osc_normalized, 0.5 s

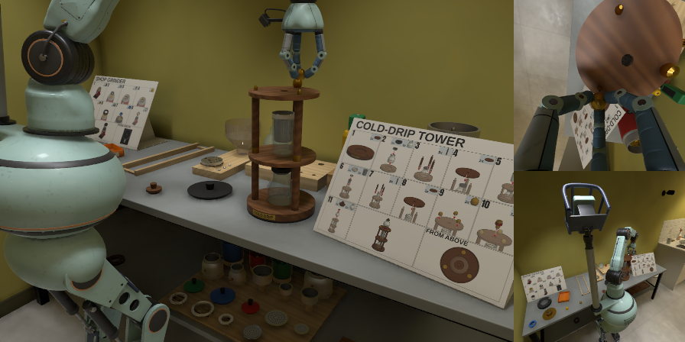R 273 -473 379, 1 0 -100, 95 -30 1, 17, tips 0 -18 145, 14 8 144, -13 8 144. Base. Camera -578 -904 473, 79 51 -34, 54 -84 0

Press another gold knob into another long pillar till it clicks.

[0.007, 0.003, -0.073, 0.003, 0.004, -0.031, 0.97, 0.000, 0.000, 0.000, 0.000, 0.000, 0.000, 0.000, 0.000, 0.000, 0.000, 0.000, 0.000]
